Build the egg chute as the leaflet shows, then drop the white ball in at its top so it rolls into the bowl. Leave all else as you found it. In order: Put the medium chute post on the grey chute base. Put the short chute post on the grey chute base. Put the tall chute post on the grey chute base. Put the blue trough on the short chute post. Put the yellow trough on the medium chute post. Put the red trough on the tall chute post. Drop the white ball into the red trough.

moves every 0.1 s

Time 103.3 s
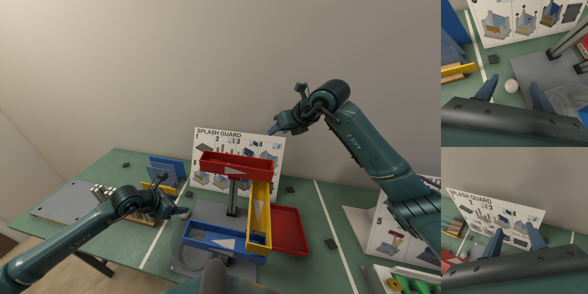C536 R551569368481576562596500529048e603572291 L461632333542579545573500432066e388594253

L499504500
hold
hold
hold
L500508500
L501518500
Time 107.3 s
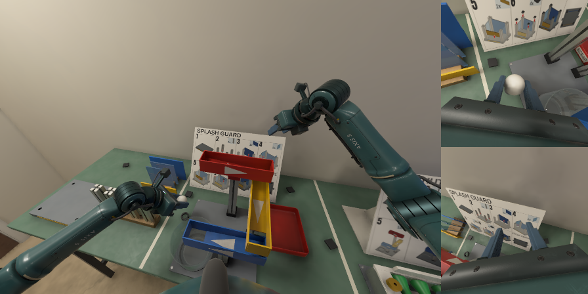C536 R551569368481576562596500529048e603572291 L464626335542578546574500432038e390595256

L510447501
L510447502501501499500
L510448502
L510446502
L510446502501500499500
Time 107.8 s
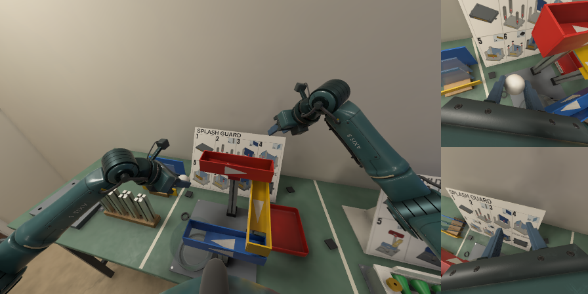C536 R551569368482576562596500529048e603572291 L469598336543577547573500432038e392589269

L510447502
L511448503
L516452504501500499500
L524458506502500498500
L535474509503500497500
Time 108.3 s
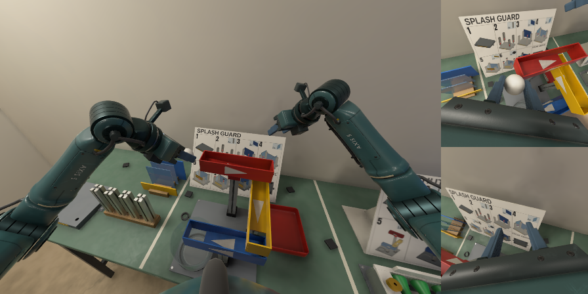C536 R551569368482576562596500529048e603572291 L477572338545575548573500432038e401579287

L541489511503500497500
L536498510503500497500
L526499507503500497500
L513500503
hold
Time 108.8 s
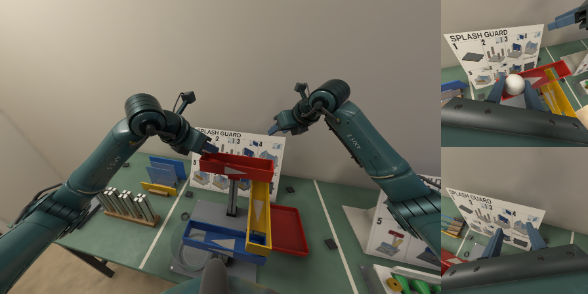C536 R551569368482576562596500529048e603572291 L492569342548571552574500432038e412578294

hold
hold
hold
L501507502
L502514504
L502517504
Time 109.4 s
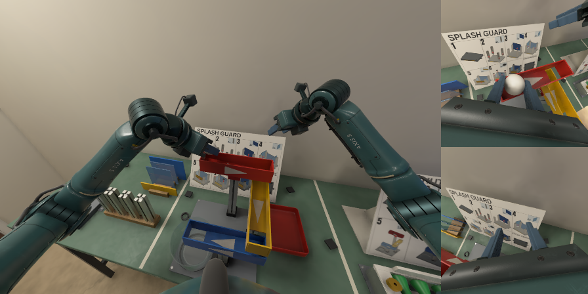C536 R551569368481576562596500529048e603572291 L493572343548571552573500432038e412579293

L501514503
L501508501
L500503501
hold
L500500500
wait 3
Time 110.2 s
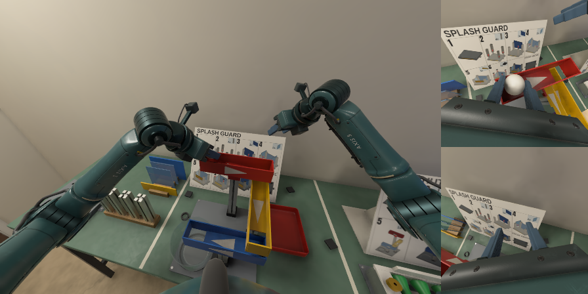C536 R551569368481576562596500529048e603572291 L493576344548571552573500432038e412581292

L501499500
hold
hold
hold
L500500500500500500518
hold
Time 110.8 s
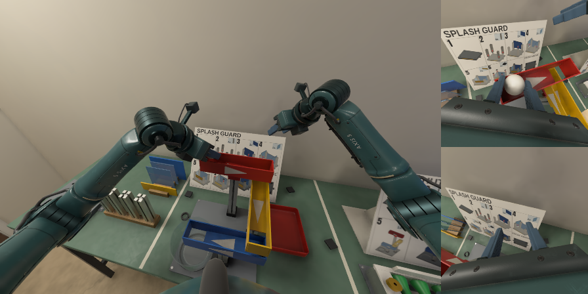C536 R551569368481576562596500529048e603572291 L494576344548571552573500432044e412581292

hold
hold
hold
hold
hold
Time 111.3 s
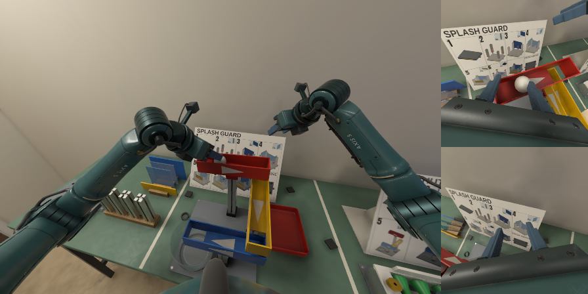C536 R551569368481576562596500529048e603572291 L494576344548571552573500432056e412581292

hold
L498496498
L495488495
L492478492500500500524e499491505
L489470490e499487507
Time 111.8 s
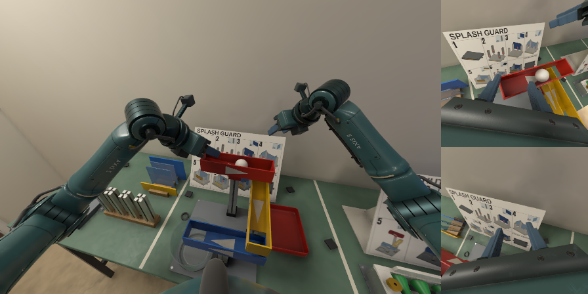C536 R551569368481576562596500529048e603572291 L491569342548571552573500432061e411579293

L484466493
L477468499
L477474503
L482482504501500500500
L490489502
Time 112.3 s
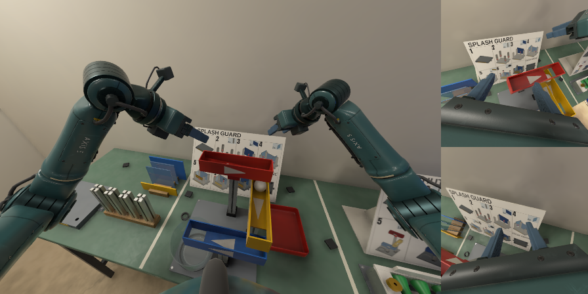C536 R551569368481576562596500529048e603572291 L481556341548571552573500432080e407571295

L496495501
hold
hold
hold
hold
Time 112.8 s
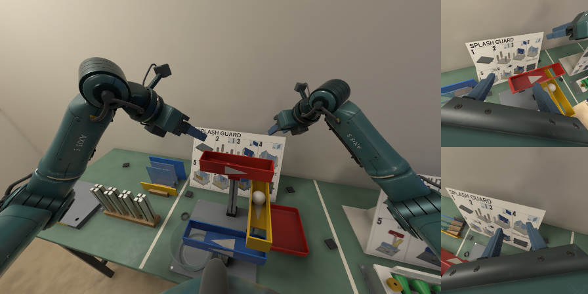C536 R551569368481576562596500529048e603572291 L481555342548571552573500432080e407571295

hold
hold
hold
hold
hold
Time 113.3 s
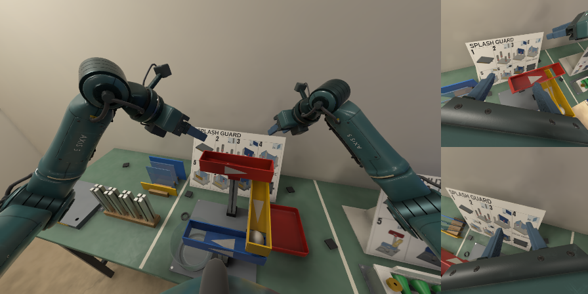C536 R551569368481576562596500529048e603572291 L481555342548571552573500432080e407571295

hold
hold
hold
hold
hold
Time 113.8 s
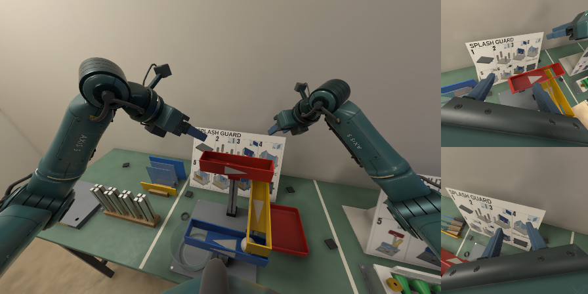C536 R551569368481576562596500529048e603572291 L481555342548571552573500432080e407571295

hold
hold
hold
hold
hold
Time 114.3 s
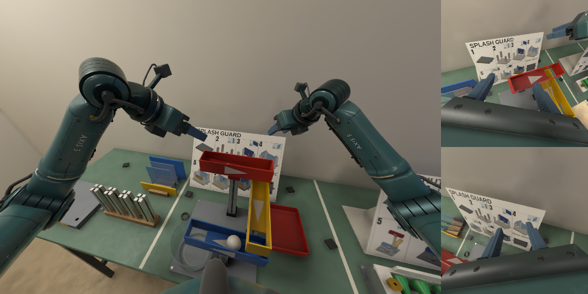C536 R551569368481576562596500529048e603572291 L481555342548571552573500432080e407571295

hold
hold
hold
hold
hold
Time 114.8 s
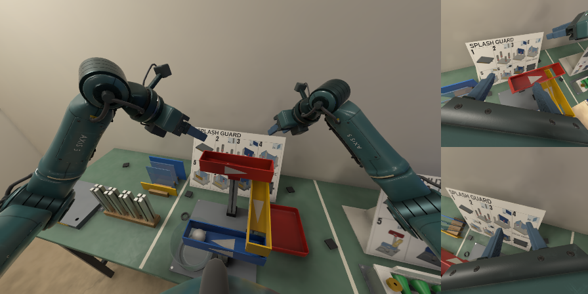C536 R551569368481576562596500529048e603572291 L481555342548571552573500432080e407571295

hold
hold
hold
hold
hold
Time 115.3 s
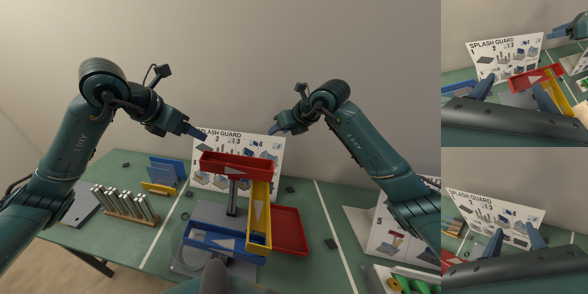C536 R551569368481576562596500529048e603572291 L481555342548571552573500432080e407571295

hold
hold
hold
hold
hold
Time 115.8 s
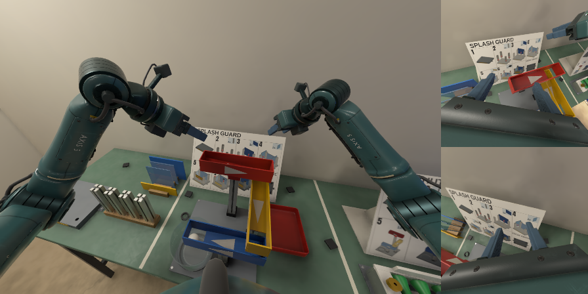C536 R551569368481576562596500529048e603572291 L481555342548571552573500432080e407571295

hold
hold
hold
hold
hold
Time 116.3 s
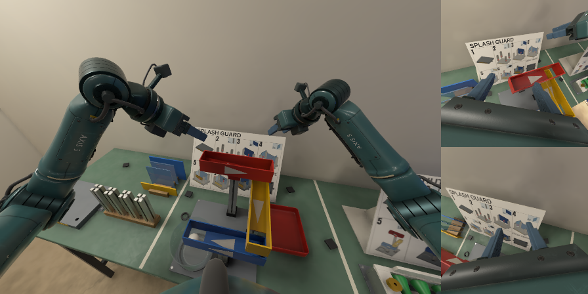C536 R551569368481576562596500529048e603572291 L481555342548571552573500432080e407571295

hold
hold
hold
hold
hold
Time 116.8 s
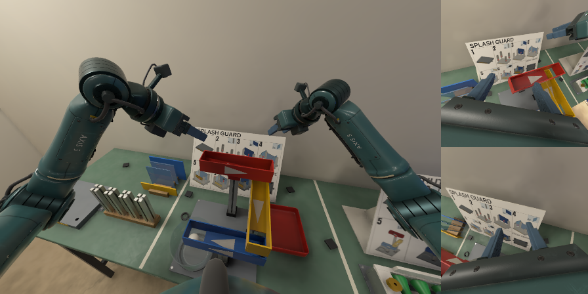C536 R551569368481576562596500529048e603572291 L481555342548571552573500432080e407571295

hold
hold
hold
hold
hold
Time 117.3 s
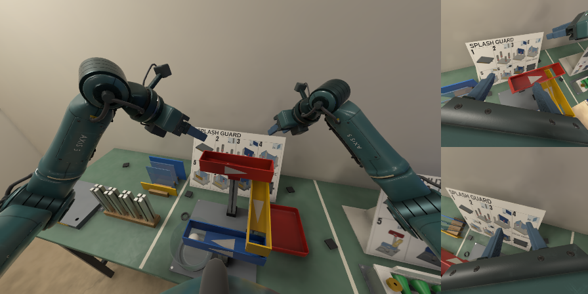C536 R551569368481576562596500529048e603572291 L481555342548571552573500432080e407571295

done
